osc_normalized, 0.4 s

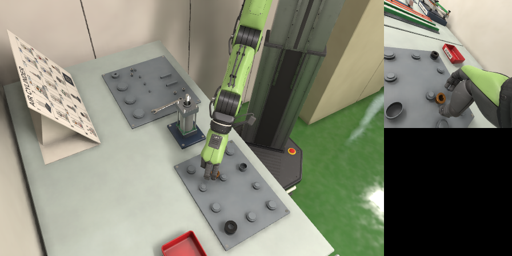R 587 -210 44, 0 0 -100, 99 -14 0, 45, tips 15 17 125, 24 77 125, 7 77 126, -10 40 66. Base. Camera 1123 -170 881, -62 -14 -77, -26 97 3

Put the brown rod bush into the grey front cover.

[-0.009, 0.038, -0.133, 0.003, -0.001, 0.015, 0.06, 0.000, 0.000, 0.000, 0.000, 0.000, 0.000, 0.000, 0.000, 0.000, 0.000, 0.000, 0.000, 0.000, 0.000, 0.000]
